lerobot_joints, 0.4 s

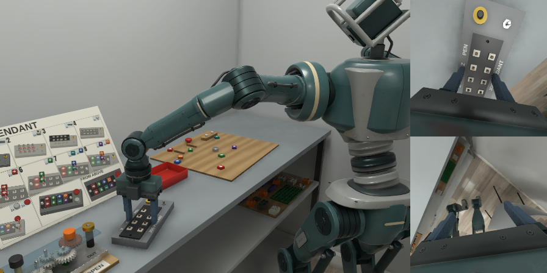R joints 74 52 -55 125 95 -114 71, 358 -212 205, 0 0 -100, 0 -100 0, 110. L joints 71 135 -116 73 -62 59 -98, -86 716 36, 0 -1 -100, -41 -91 0, 62. Torso joints 380. Base. Camera -919 695 549, 93 -17 -33, -18 -98 0
{"right_j1.pos": 74.4, "right_j2.pos": 52.2, "right_j3.pos": -55.3, "right_j4.pos": 124.8, "right_j5.pos": 94.8, "right_j6.pos": -113.7, "right_j7.pos": 70.6, "right_grip.pos": 100, "left_j1.pos": 71.1, "left_j2.pos": 134.5, "left_j3.pos": -115.6, "left_j4.pos": 72.7, "left_j5.pos": -61.6, "left_j6.pos": 58.9, "left_j7.pos": -97.5, "left_grip.pos": 57, "t1.pos": 379.5, "forward.pos": 0.0, "left.pos": 0.0, "turn_left.pos": 0.0}

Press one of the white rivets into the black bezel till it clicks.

{"right_j1.pos": 74.4, "right_j2.pos": 52.3, "right_j3.pos": -55.3, "right_j4.pos": 124.8, "right_j5.pos": 94.8, "right_j6.pos": -113.7, "right_j7.pos": 70.6, "right_grip.pos": 100, "left_j1.pos": 68.8, "left_j2.pos": 135.6, "left_j3.pos": -112.9, "left_j4.pos": 74.2, "left_j5.pos": -61.2, "left_j6.pos": 60.1, "left_j7.pos": -97.0, "left_grip.pos": 57, "t1.pos": 379.6, "forward.pos": 0.0, "left.pos": 0.0, "turn_left.pos": 0.0}
